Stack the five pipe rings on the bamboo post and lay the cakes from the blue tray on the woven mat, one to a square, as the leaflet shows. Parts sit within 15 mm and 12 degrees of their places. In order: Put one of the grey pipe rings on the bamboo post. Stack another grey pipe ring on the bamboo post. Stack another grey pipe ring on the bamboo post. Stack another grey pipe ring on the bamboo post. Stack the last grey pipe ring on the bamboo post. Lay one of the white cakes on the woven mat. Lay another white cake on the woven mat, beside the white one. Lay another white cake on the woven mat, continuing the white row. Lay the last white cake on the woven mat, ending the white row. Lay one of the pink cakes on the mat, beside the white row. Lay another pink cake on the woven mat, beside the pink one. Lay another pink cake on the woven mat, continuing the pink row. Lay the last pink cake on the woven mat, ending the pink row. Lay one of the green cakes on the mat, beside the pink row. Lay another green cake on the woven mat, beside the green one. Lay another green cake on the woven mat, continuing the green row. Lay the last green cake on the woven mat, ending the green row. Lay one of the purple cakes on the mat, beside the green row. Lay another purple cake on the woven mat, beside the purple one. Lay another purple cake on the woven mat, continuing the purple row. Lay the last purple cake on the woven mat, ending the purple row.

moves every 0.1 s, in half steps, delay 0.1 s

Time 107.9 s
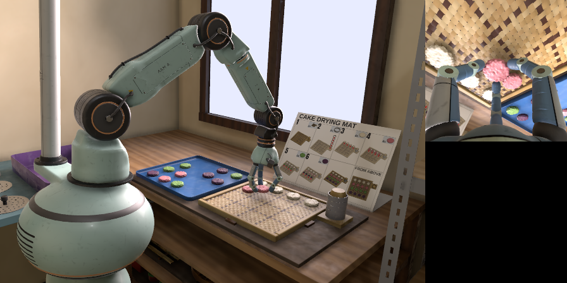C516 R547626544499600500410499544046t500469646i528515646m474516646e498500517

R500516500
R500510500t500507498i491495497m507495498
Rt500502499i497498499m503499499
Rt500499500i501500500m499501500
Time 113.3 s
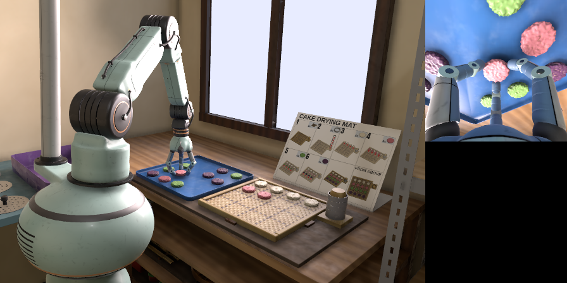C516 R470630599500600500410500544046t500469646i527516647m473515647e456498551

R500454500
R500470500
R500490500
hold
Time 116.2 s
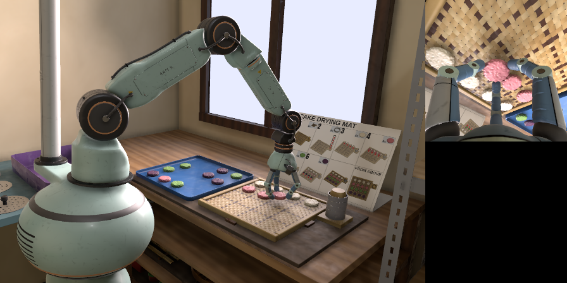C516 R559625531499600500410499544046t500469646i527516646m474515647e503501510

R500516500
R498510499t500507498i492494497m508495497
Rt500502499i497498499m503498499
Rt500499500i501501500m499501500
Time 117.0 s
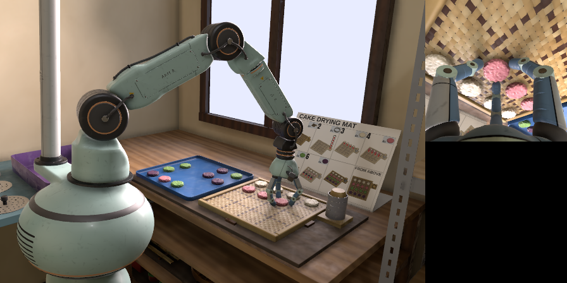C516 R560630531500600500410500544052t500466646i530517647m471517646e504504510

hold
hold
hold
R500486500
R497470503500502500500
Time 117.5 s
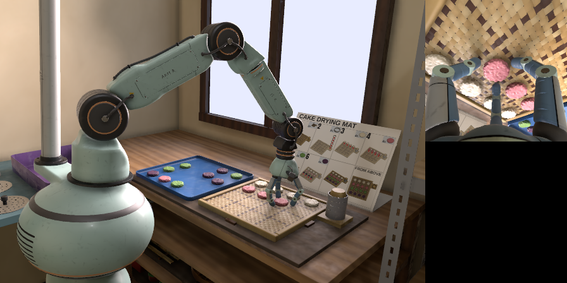C516 R560629531500600500410500544060t500462647i533519647m468519646e504503510

R475458514500504500500
R448454527500506500500
R424466541500508500500
R408484548500510500500
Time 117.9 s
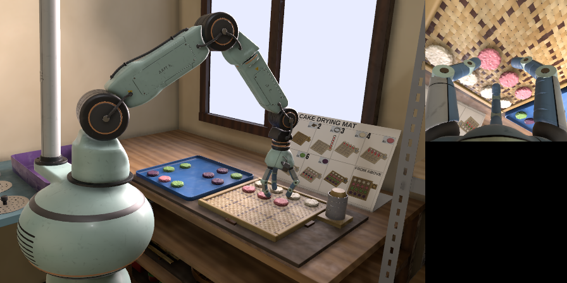C516 R552620535501600500412500548060t500462647i533519647m467519646e496494512

R403494550499510502500
R405498551499510502500
R405500551499512502500
R402500552499514502500
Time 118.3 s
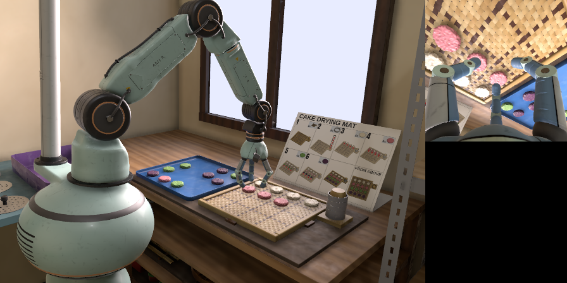C516 R531619546501600500416501554060t500462647i533519647m467519646e486487518

R402498552500514500500
R403500550502512501500
R403500550501514503500
R405500551499514502500
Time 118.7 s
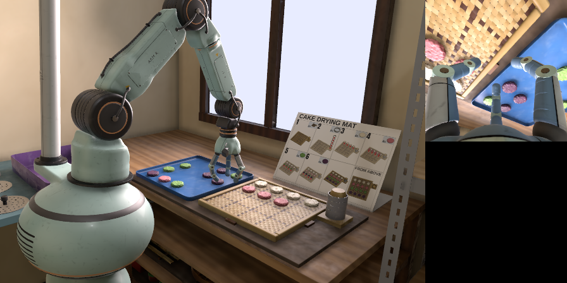C516 R512619556501600500421501562060t500462647i533519647m467519646e477484524

R405500551499514502500
R403500550501514503500
R403500550502512501500
R405500551500510500500
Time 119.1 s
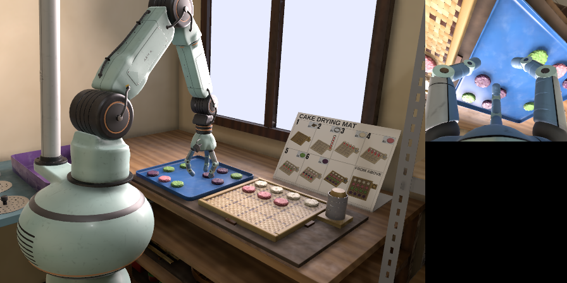C516 R490619567500600500429500570060t500462647i533519647m467519646e467482530

R405504551499510502500
R405508551501510503500
R411516546501508503500
R421522542502506501500
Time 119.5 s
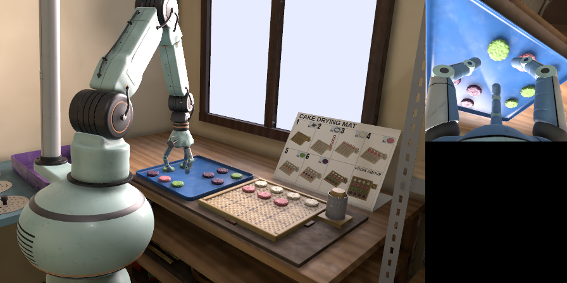C516 R467620580500600500435500576060t500462647i533519647m467519646e453484539

R443524531502504501500
R467520517
R486510507499502502500
hold
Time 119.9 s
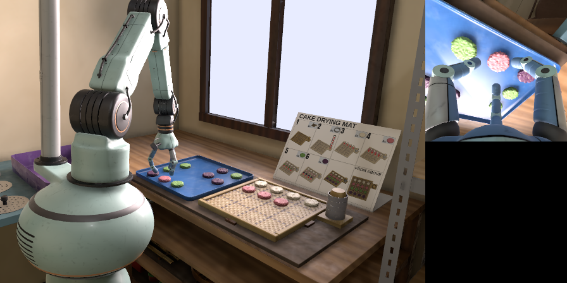C516 R456625585500600500437500578060t500462647i533519647m467519646e449487544

hold
hold
R501522498
R499540497
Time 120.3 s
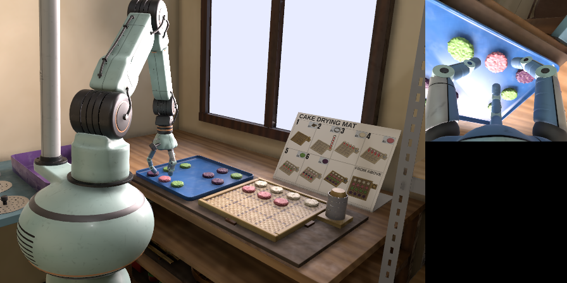C516 R456625586500600500438500578060t500462647i533519647m467519646e449488545

R498536499
R500520500
R500510500
hold
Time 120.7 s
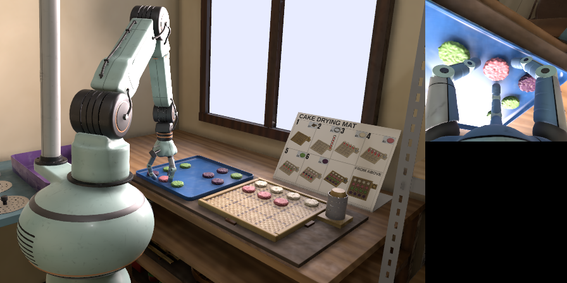C516 R456632585500600500437500578060t500462647i533519647m467519646e450492548

hold
Rt500506500i495497500m504497500
Rt500512500i490494500m509494500
Rt500512500i490494500m510494500
Rt500512500i489494500m510495500
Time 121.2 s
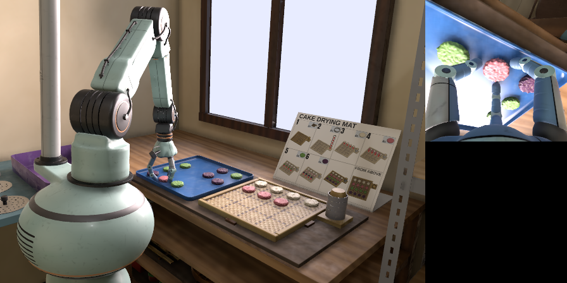C516 R456632585500600500437500578048t500469647i528516647m472516646e450492548

Rt500502499i497498498m502499499
Rt500505497i492495496m506496497
Rt500508496i488492494m511493495
Rt500509496
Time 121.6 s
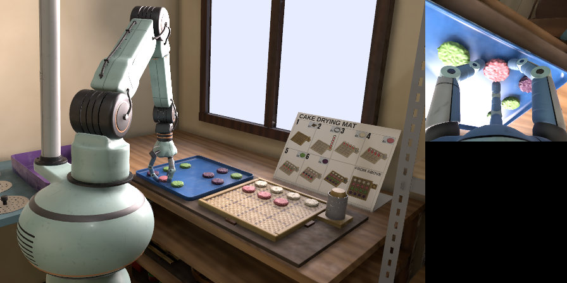C516 R456632585500600500438500578047t500469647i527516647m472516647e450492548

R500498500i489493496
R500484500
R500468500
R500456500
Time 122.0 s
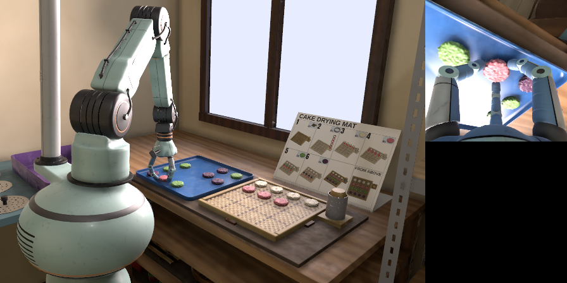C516 R456630585500600500438500578046t500470646i527516647m473516646e449489546

R500454500
R500468500
hold
hold
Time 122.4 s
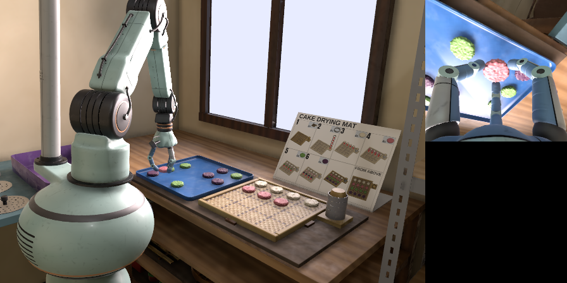C516 R456622585500600500437500578046t500470646i527516647m473516646e448485542

hold
R511498494500498500500
R526498484500496500500
R550496472500494500500
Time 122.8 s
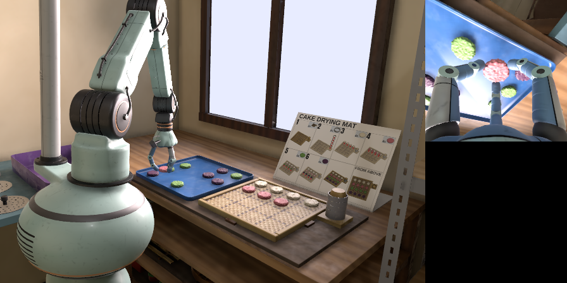C516 R456622585500600500437500578046t500470646i527516647m473516646e449485542

R569494461500492500500
R581496453500488500500
R587496448500486500500
R590498447500484500500
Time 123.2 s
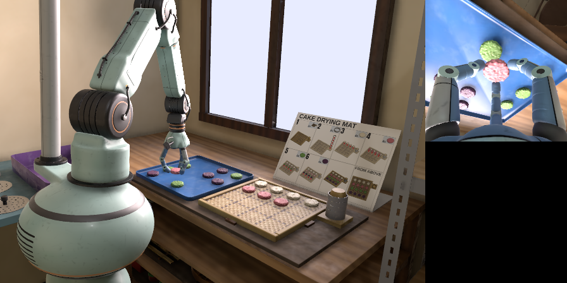C516 R470621577500600500432500573046t500470646i527516647m473516646e457483537

R592500448501482498500
R592500448501480498500
R592500448499480497500
R592500448498478499500
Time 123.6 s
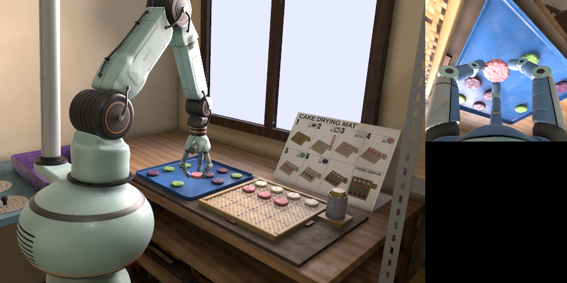C516 R490621565499600501423499564046t500470646i527516647m473516646e468483530

R590500447500478500500
R592500448501476498500
R590500447499476497500
R589500449498478499500
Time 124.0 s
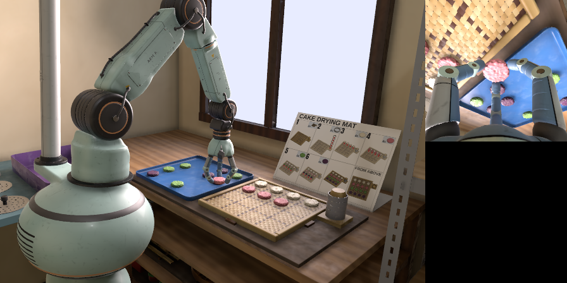C516 R513621552500600501412499547046t500470646i527516647m473516646e481485521

R589500449500478500500
R592500448501478498500
R592502448499478497500
R592500448499480497500
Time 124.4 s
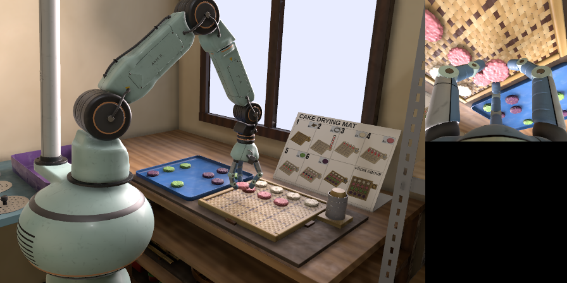C516 R533621540499600500405499532046t500470646i527516647m473516646e491489514

R589500449501482498500
R590500447500484500500
R590502447500484500500
R590506447501488498500
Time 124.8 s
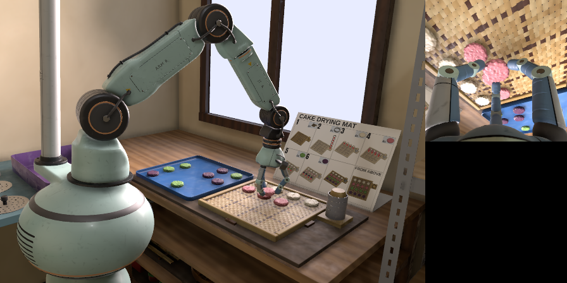C516 R551621530499600500402499520046t500470646i527516647m473516646e498494509

R586510450499490497500
R569522461
R550532472501496498500
R525532486
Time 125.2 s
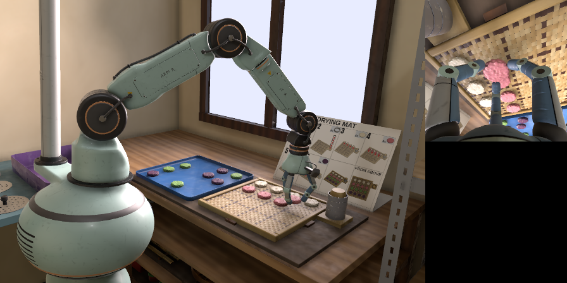C516 R570625519499600500401499512046t500470646i527516647m473516646e509506502

R506526496
R500518500
R500510500t500506498i492495497m508495497
Rt500502499i497498499m503498499
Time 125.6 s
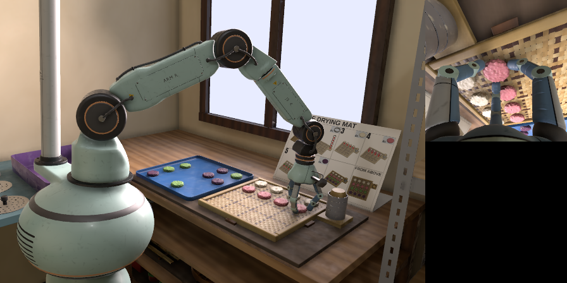C516 R572630517500600501401500511046t500470646i527516647m473516646e510509502

Rt500499500i501501500m499501500
Rt500497500i503502500m497502500
Rt500495500i505503500m496503500
Rt500494500i506503500m495503500
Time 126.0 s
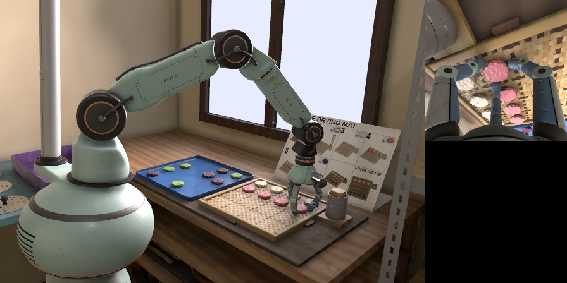C516 R572630517500600500401500511050t500467646i528517646m470517646e510509502

Rt500496500i506503500m497502500
hold
Ri504502500
hold
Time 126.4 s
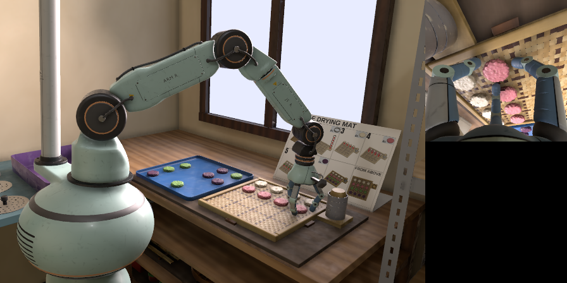C516 R572630517500600500401500511061t500462646i534519646m467519646e510509502

Ri501501501
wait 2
R500488500i499500500
R498472506i499500500
R486458525i498499500
